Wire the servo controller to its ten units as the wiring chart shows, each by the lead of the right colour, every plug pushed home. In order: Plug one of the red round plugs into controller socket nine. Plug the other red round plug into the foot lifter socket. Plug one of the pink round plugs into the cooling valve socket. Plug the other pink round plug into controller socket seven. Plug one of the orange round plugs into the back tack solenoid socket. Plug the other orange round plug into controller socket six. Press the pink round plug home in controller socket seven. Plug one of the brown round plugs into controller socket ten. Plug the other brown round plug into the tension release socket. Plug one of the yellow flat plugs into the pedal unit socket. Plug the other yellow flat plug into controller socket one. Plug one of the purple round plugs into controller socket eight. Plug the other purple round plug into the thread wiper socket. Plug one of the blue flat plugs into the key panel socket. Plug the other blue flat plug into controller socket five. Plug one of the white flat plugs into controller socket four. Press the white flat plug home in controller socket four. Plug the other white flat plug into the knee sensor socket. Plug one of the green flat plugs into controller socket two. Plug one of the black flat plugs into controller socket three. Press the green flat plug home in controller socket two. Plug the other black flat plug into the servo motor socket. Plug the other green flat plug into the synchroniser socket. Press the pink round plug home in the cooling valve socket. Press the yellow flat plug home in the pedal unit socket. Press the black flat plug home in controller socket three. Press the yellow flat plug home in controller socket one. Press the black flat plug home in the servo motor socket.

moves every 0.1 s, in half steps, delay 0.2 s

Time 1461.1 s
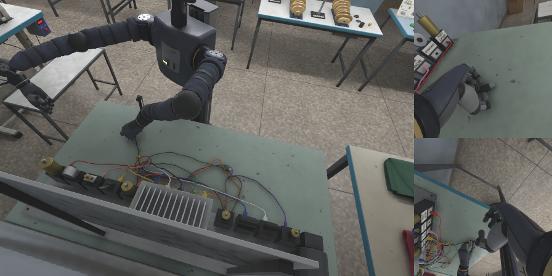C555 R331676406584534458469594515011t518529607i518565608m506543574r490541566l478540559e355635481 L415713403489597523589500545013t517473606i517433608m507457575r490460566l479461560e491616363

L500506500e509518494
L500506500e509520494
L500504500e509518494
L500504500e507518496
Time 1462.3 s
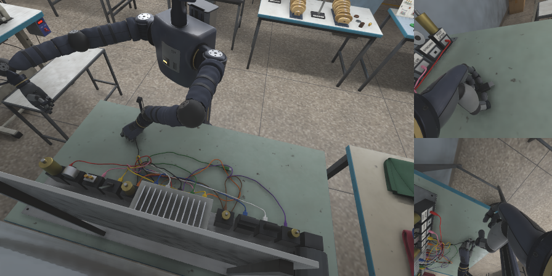C555 R331676406584534458470594515011t518529607i518565608m506543574r490541566l478540559e355635481 L415715403489597523589500545013t517473606i517433607m507457575r490460566l479461560e494623361

hold
L501500501t501496500i501505500
hold
Li500505500
L500502500t500498500i500505500
Lt500498500i500505500
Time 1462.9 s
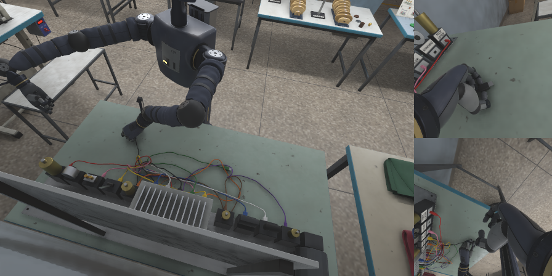C555 R331676406584534458470594515011t518529607i518565608m506543574r490541566l478540559e355635481 L415715403489597523589500545008t518470606i518438608m507457575r490460566l479461560e494623361

Lt500499500i501502499m500500499
Lt501492496i502508495m500500497r500499498l500499498
Lt502485492i503514491r500500497l500500497
Lt502483491i503516490m500500497r500500497l501500497
Lt501482490i503518489m500500497r500500497l501500497
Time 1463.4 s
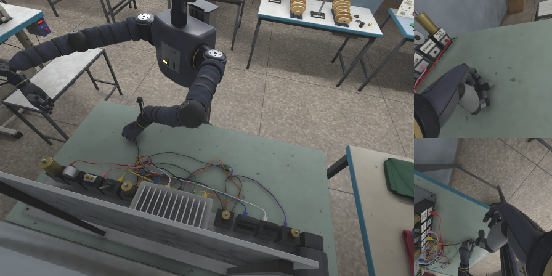C555 R331676406584534458469594515011t518529607i518565608m506543574r490541566l478540559e355635481 L415715403489597523589500545005t518468606i519440607m507457572r490460564l479461558e494623361

L500502500m500500497r500500497
Lt501482490m500500497r500500497l500500498
Li503519489m500500497r500500497l500500498
hold
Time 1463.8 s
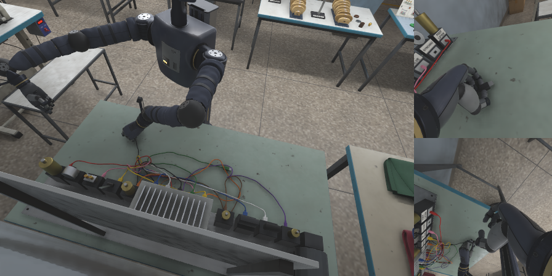C555 R331676406584534458469594515011t518529607i518565608m506543574r490541566l478540559e355635481 L415715403488597523589500545004t519467606i519440608m507456568r490460560l479461555e494623361

Lm500500497r500499498l500499498
hold
hold
L501500501m500499498r500499498l500499499
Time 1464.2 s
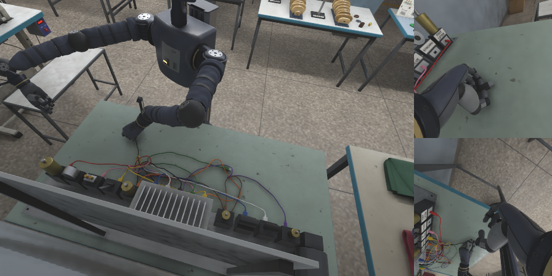C555 R331676406584534458469594515011t518529607i518565608m506543574r490541566l478540559e355635481 L415715403488597523589500545004t519468606i518440608m507456565r490459558l479460552e494623361

L504498501500502503500
L507494501499504504500i504518489l500499499e520512494
L507490501499506504500t500487493i503514492m500499499r499499499l500499499e523512494
L507488501499506504500t500492495i502510494m500499499e523508494
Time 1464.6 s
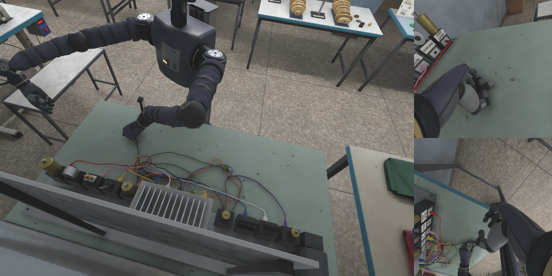C555 R331676406584534458470594515011t518529607i518565608m506543574r490541566l478540559e355635481 L416715403487597523590501544005t519468607i518440608m507455563r490458556l478459551e496624360

L506488503499506504500i500509495r500498499e523506494
L504488501499504504500t500492496e518502496
L506488500499504504500r500499500
L507488499499506504500
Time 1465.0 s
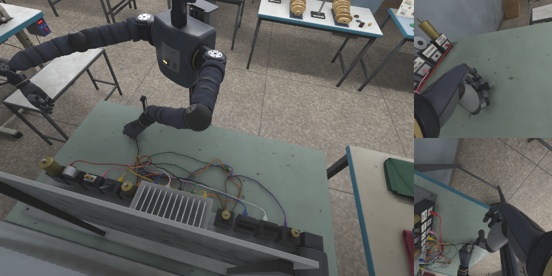C555 R331676406584534458470594515011t518529607i518565608m506543574r490541566l478540559e355635481 L417712404485596522591505540005t518467606i518440608m507454562r490457555l478458550e501626359

L508492500499506504500
L508492500499506504500
L510492501499506504500
L510492501499508504500
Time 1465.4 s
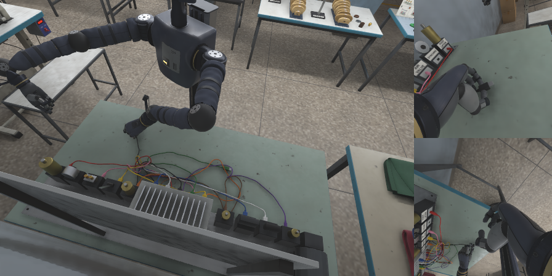C555 R331676406584534458469594515011t518529607i518565608m506543574r490541566l478540559e355635481 L418710404483596522593508536005t518467606i518440608m507454562r490457556l478458550e504625359

L510494501499508504500
L508492500500506506500
L508494500500506506500
L510494501499508504500
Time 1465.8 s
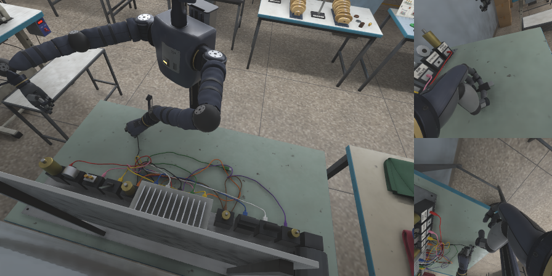C555 R331676406584534458470594515011t518529607i518565608m506543574r490541566l478540559e355635481 L420709404481596522594512531005t518467606i518440608m507454562r490457556l478458550e508626358

L511494500500508503500
L511494500500508503500
L511494500499508504500
L510494501499508504500
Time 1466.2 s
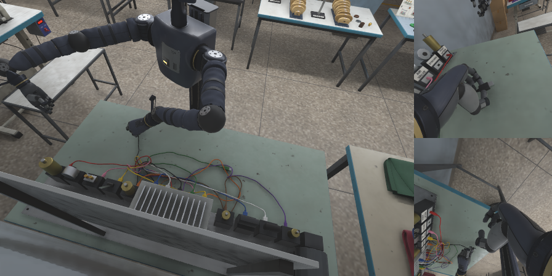C555 R331676406584534458470594515011t518529607i518565608m506543574r490541566l478540559e355635481 L422707404480595522596514526005t518467606i518440608m507454562r490457556l478458550e512625358

L510494499501506504500
L511496500501508504500
L513496499499508504500
L513496499499508504500
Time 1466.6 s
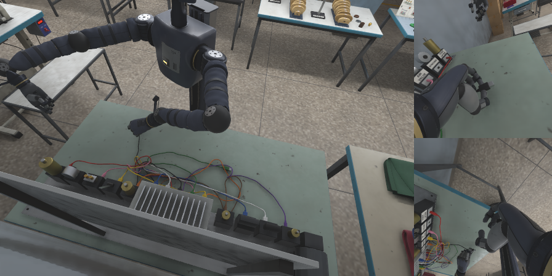C555 R331676406584534458470594515011t518529607i518565608m506543574r490541566l478540559e355635481 L425706404478595523596518520005t518467606i518440608m507454562r490457556l478458550e517626358

L511496500500508503500
L510496499500508503500
L510496499499508504500
L511496497499508504500
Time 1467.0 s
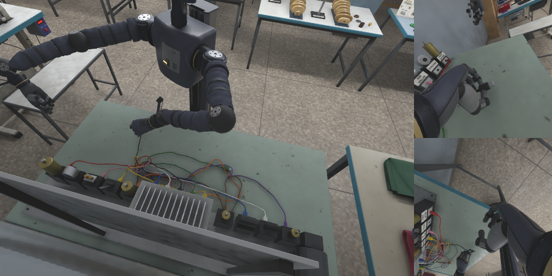C555 R331676406584534458470594515011t518529607i518565608m506543574r490541566l478540559e355635481 L427705404477594524597520514005t518467606i518440608m507454562r490457556l478458550e521625358

L513496499501508504500
L513496499501508504500
L513498499500506503500
L511498500500508503500
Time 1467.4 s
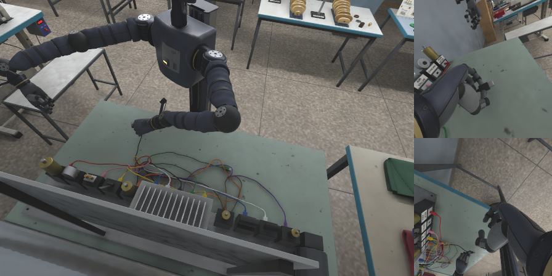C555 R331676406584534458470594515011t518529607i518565608m506543574r490541566l478540559e355635481 L429705404475593525597523509005t518467606i518440608m507454562r490457556l478458550e525626359

L511498500500508503500
L511498497500506503500
L511498497500508503500
L511498497500508503500
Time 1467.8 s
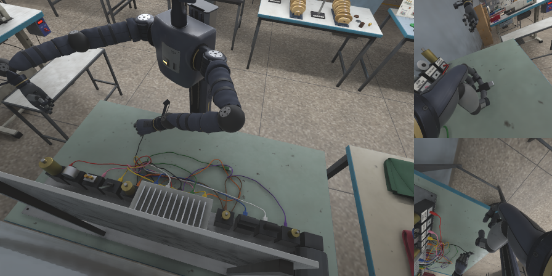C555 R331676406584534458470594515011t518529607i518565608m506543574r490541566l478540559e355635481 L432704403474593526597525504005t518467606i518440608m507454562r490457556l478458550e529626359

L511498497499508501500
L511496500499508501500
L511496500500508503500
L513498499500506503500
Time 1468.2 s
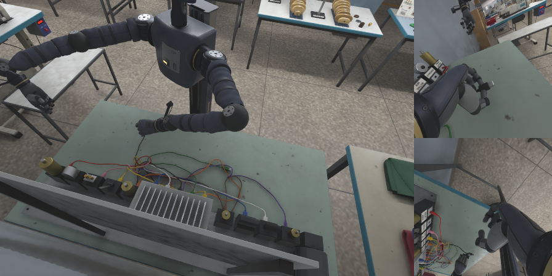C555 R331676406584534458470594515011t518529607i518565608m506543574r490541566l478540559e355635481 L434704403475593527596527498005t518467606i518440608m507454562r490457556l478458550e531624360

L511498497500506500500
L511498497500508500500
L511498497500508500500
L513498499500506503500
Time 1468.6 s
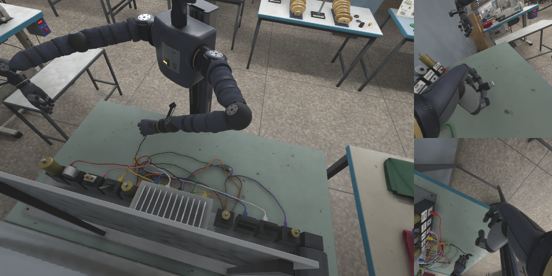C555 R331676406584534458469594515011t518529607i518565608m506543574r490541566l478540559e355635481 L437703403475593529596528493005t518467606i518440608m507454562r490457556l478458550e534623360

L511496500500506503500
L513498499500508500500
L511498497500508500500
L509498497500508500500
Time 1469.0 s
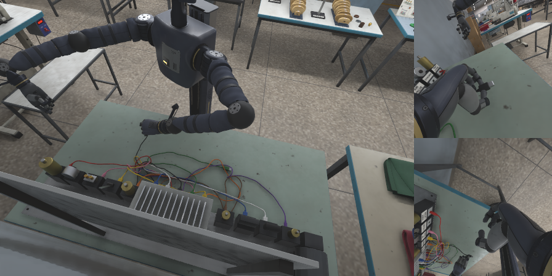C555 R331676406584534458469594515011t518529607i518565608m506543574r490541566l478540559e355635481 L440703402476592530595529488005t518467606i518440608m507454562r490457556l478458550e536622361

L511498497500506500500
L511498497500506500500
L511498497500506500500
L510498499499508499500
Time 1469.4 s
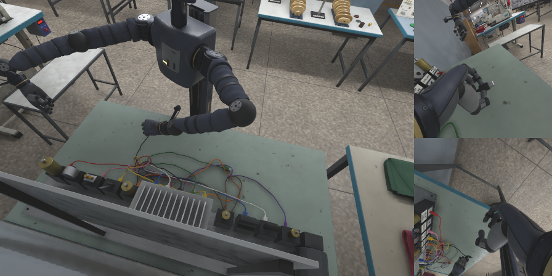C555 R331676406584534458470594515011t518529607i518565608m506543574r490541566l478540559e355635481 L442702402477592531594529483005t518467606i518440608m507454562r490457556l478458550e537620362

L510498499499508499500t501493497i502510494
L510500499500508500500
L511498497500506500500e511502503
L511498497500506500500
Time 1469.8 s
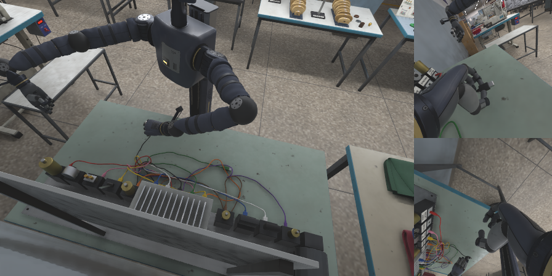C555 R331676406584534458470594515011t518529607i518565608m506543574r490541566l478540559e355635481 L444702402479592532593529478005t518467606i518440608m507454562r490457556l478458550e537618362

L510498499500506500500
L511500497499506499500
L511498497499508499500e508500503
L510498499499508499500
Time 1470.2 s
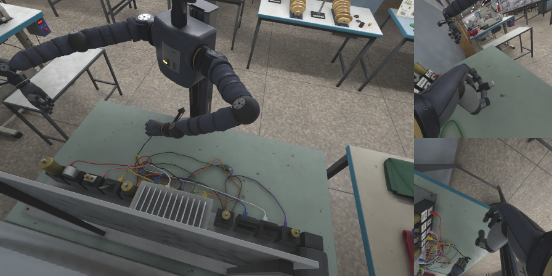C555 R331676406584534458469594515011t518529607i518565608m506543574r490541566l478540559e355635481 L447702401480593532592529473005t518467606i518440608m507454562r490457556l478458550e539618363

L511498497500506500500
L513498499500506500500
L511498497499506499500e508502503
L510500499500506497500
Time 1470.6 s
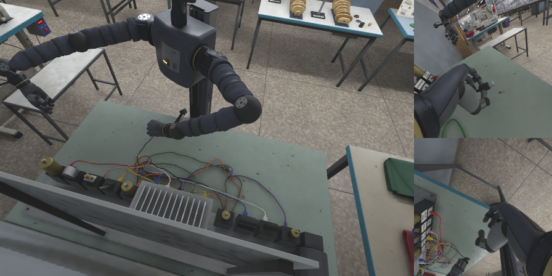C555 R331676406584534458469594515011t518529607i518565608m506543574r490541566l478540559e355635481 L449701401482593533591528469005t518467606i518440608m507454562r490457556l478458550e541618363

L510500499501506499500
L511500497500508500500
L511500497499508499500
L511498497499506499500
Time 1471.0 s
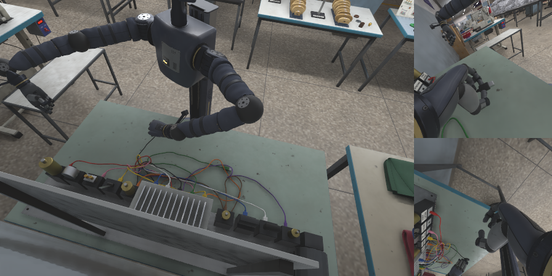C555 R331676406584534458470594515011t518529607i518565608m506543574r490541566l478540559e355635481 L451701400485593533589528464005t518467606i518440608m507454562r490457556l478458550e542618364

L510498499499506499500e508502503
L510500499500506497500
L511500497500506497500
L511498497500506500500
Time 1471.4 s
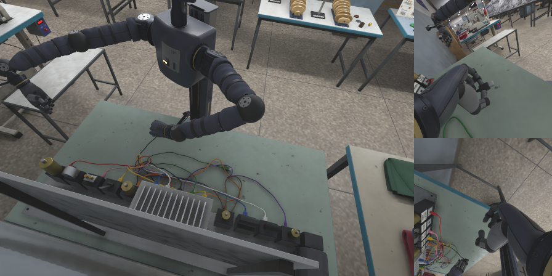C555 R331676406584534458470594515011t518529607i518565608m506543574r490541566l478540559e355635481 L454701400488593533588526460005t518467606i518440608m507454562r490457556l478458550e544618364

L510498499500506500500
L510500499499508499500
L511500497499508499500
L511500497500506500500e511506503
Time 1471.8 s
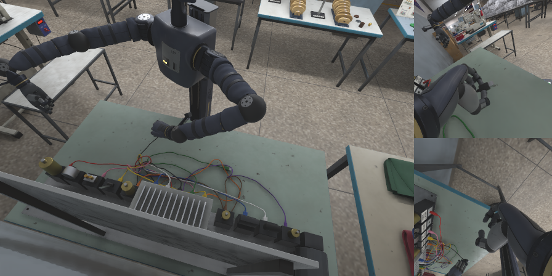C555 R331676406584534458469594515011t518529607i518565608m506543574r490541566l478540559e355635481 L456701399490594534586525455005t518468606i518440608m507454562r490457556l478458550e544618364

L513498499501506499500e513508504
L513498499500506497500e508506503
L511498497499506499500
L510500499499506499500
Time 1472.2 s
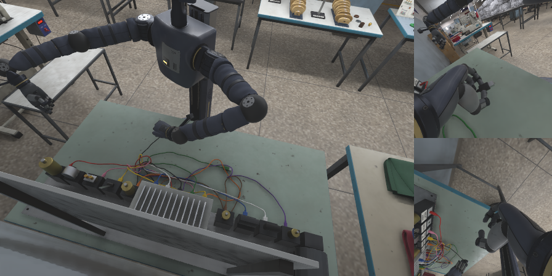C555 R331676406584534458469594515011t518529607i518565608m506543574r490541566l478540559e355635481 L459701399492594534584524451005t518468606i518440608m507454562r490457556l478458550e546619365

L510500499499506499500
L511500497500508500500
L513500499500508500500e508508503
L513500499500506497500e508508503
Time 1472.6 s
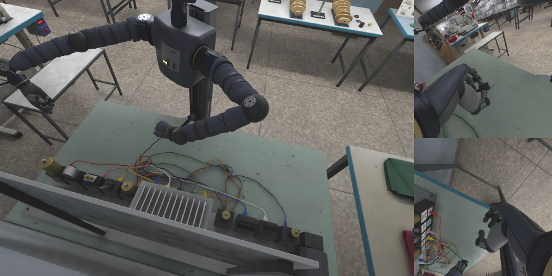C555 R331676406584534458470594515011t518529607i518565608m506543574r490541566l478540559e355635481 L461701398494594534581524447005t518468606i518440608m507454562r490457556l478458550e547619366

L510498499500506497500
L509498497500506500500
L511500497499506499500
L511500497499506499500
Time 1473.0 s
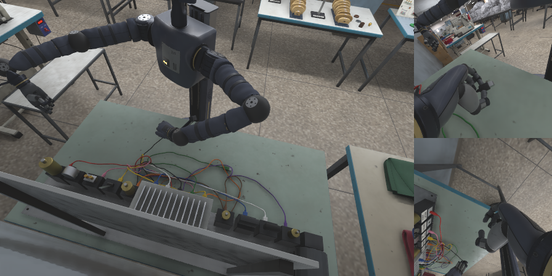C555 R331676406584534458469594515011t518529607i518565608m506543574r490541566l478540559e355635481 L464701398497594534579523443005t518468606i518440608m507454562r490457556l478458550e549620366

L511498497499506499500e507506501
L511498497500506500500
L511500497500506500500
L510500499499506499500
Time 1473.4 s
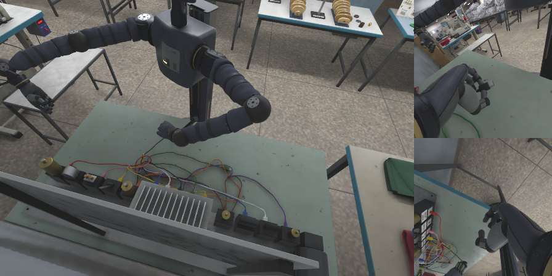C555 R331676406584534458470594515011t518529607i518565608m506543574r490541566l478540559e355634481 L466701397499594533577522440005t518468606i518440608m507454562r490457556l478458550e550621366

L509500497499506499500
L510500496499506499500e508506503
L511500497
L511498497500504500500
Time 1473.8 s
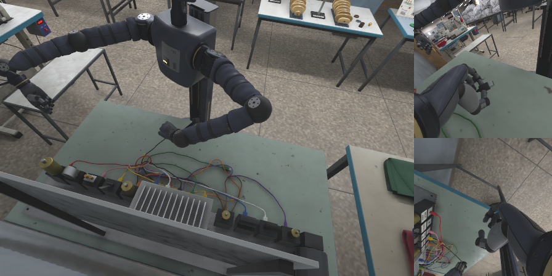C555 R331676406584534458470594515011t518529607i518565608m506543574r490541566l478540559e355635481 L468701396501595532574521436005t518468606i518440608m507454562r490457556l478458550e551621367

L511498497499506499500
L510498496499506499500
L510498496499506499500e506508503
L510498496500506500500e508510503
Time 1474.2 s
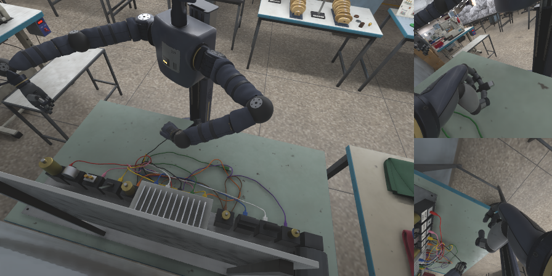C555 R331676406584534458469594515011t518529607i518565608m506543574r490541566l478540559e355635481 L471701396503595532572520433005t518468606i518440608m507454562r490457556l478458550e552622367

L510498496501504499500e504508501
L510498496499504499500e506504503
L511500497499506499500e506506503
L509498497499506499500e504506501
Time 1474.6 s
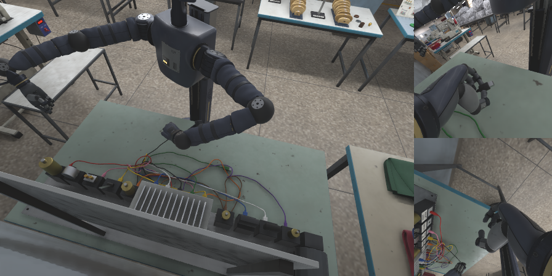C555 R331676406584534458469594515011t518529607i518565608m506543574r490541566l478540559e355635481 L473700395505595531570519431005t518468606i518440608m507454562r490457556l478458550e554623368

L510498496499504499500
L511498497499504499500
L511498497500506500500
L510498496
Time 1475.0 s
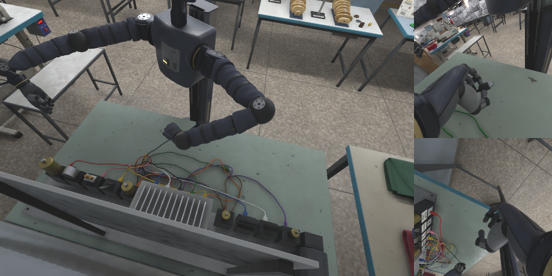C555 R331676406584534458469594515011t518529607i518565608m506543574r490541566l478540559e355635481 L475700394507595530567518428005t518468606i518440608m507454562r490457556l478458550e555624369

L509500494499504499500e506508503
L510500496499504499500e506508503
L510498496499504499500e506506503
L510498496499504499500e506504503
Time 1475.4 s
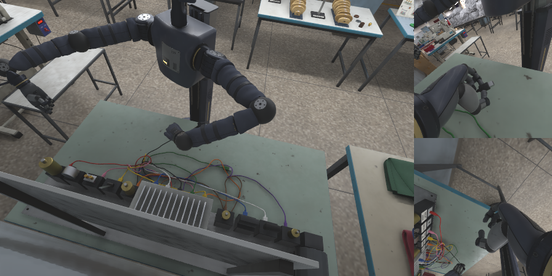C555 R331676406584534458470594515011t518529607i518565608m506543574r490541566l478540559e355635481 L477700393508595530565518426005t518468606i518440608m507454562r490457556l478458550e556625369

L510500496499504499500
L509498494499504499500
L509498494499504499500
L510498496499504499500
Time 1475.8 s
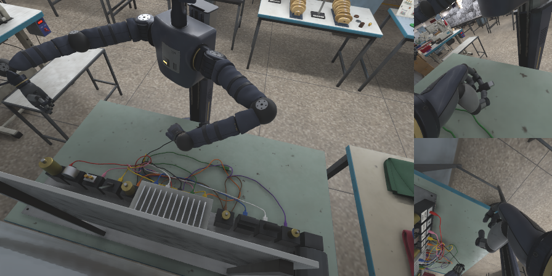C555 R331676406584534458470594515011t518529607i518565608m506543574r490541566l478540559e355635481 L479699392510595528563516424005t518468606i518440608m507454562r490457556l478458550e558626370

L510498496500504500500e506508503
L510498496500504500500e506510503
L511500494499504499500e506506503
L511500494499504499500e506504503
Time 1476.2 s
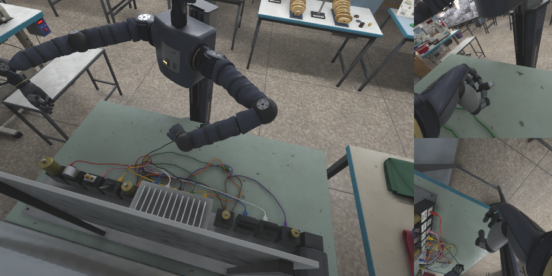C555 R331676406584534458470594515011t518529607i518565608m506543574r490541566l478540559e355635481 L482699391511595528560516422005t518468606i518440608m507454562r490457556l478458550e559627370

L510500496499504499500e506504503
L509500494499504499500e506504503
L510498493497504500500
L511498494500504500500
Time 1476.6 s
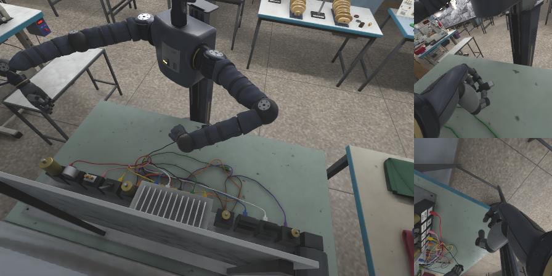C555 R331676406584534458469594515011t518529607i518565608m506543574r490541566l478540559e355635481 L484699389512596526558514420005t518468606i518440608m507454562r490457556l478458550e560628371

L510498496500504500500
L509500494499504499500
L510500493499504499500
L510498493499504499500
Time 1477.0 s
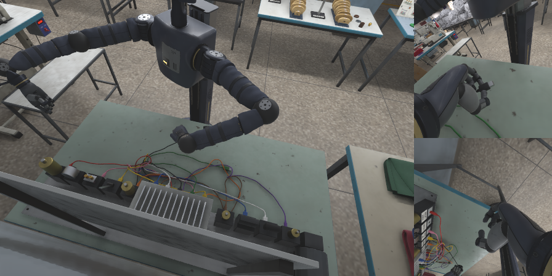C555 R331676406584534458469594515011t518529607i518565608m506543574r490541566l478540559e355635481 L486699388513596525556514418005t518468606i518440608m507454562r490457556l478458550e561628372

Re501500501 L509498494499504499500e506508503
L510498496499504499500
L511500494499504499500
L510498493499504501500
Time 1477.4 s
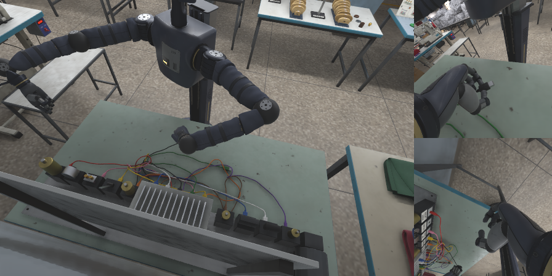C555 R331676406584534458469594515011t518529607i518565608m506543574r490541566l478540559e355635481 L488699387515596524554512417005t518468606i518440608m507454562r490457556l478458550e562629372

L509498494499504501500
L510498496499504499500
L510498496499504499500
L509498494499504499500
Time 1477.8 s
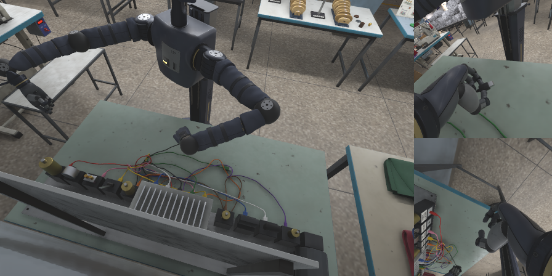C555 R331676406584534458470594515011t518529607i518565608m506543574r490541566l478540559e355635481 L490698385516596522551511415005t518468606i518440608m507454562r490457556l478458550e562629373

L510498493499504499500
L510500493499504499500
L510500496500504500500
L510500496500504500500
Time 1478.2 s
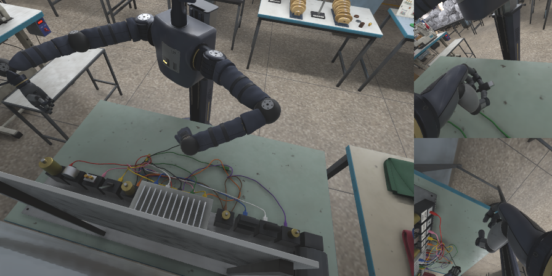C555 R331676406584534458470594515011t518529607i518565608m506543574r490541566l478540559e355635481 L492698384517596521549510413005t518468606i518440608m507454562r490457556l478458550e563629373

L510498496499504499500
L510498496499504499500
L509498494499504499500
L509500494499504499500
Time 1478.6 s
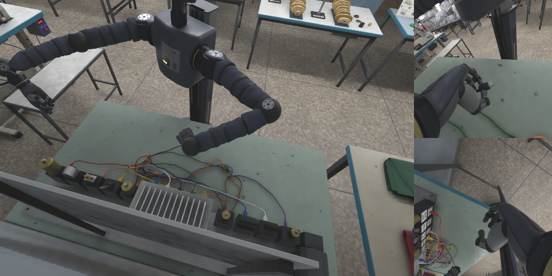C555 R331676406584534458469594515011t518529607i518565608m506543574r490541566l478540559e355635481 L494698383518596520546510412005t518468606i518440608m507454562r490457556l478458550e564629374

L510500496499504499500
L510500496500504500500
L510498493499504501500
L511498494499504499500
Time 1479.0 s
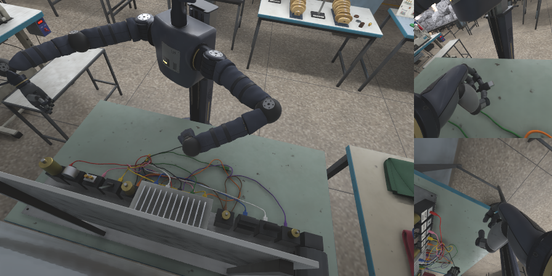C555 R331676406584534458470594515011t518529607i518565608m506543574r490541566l478540559e355635481 L496698382519596519544509410005t518468606i518440608m507454562r490457556l478458550e564630374

L510500496499504499500
L509500494499504499500
L509498494499504499500
L510498493499504499500
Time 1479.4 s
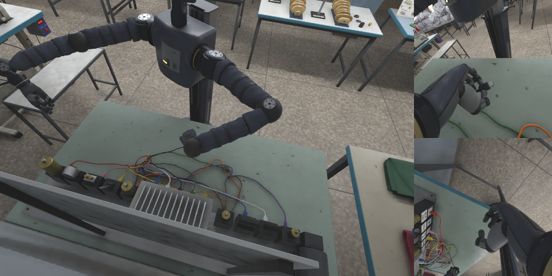C555 R331676406584534458469594515011t518529607i518565608m506543574r490541566l478540559e355635481 L499698380520596517541508409005t518468606i518440608m507454562r490457556l478458550e565630374

L510500493500504500500
L509500494499504501500
L509500494497504500500
L510498493499504499500
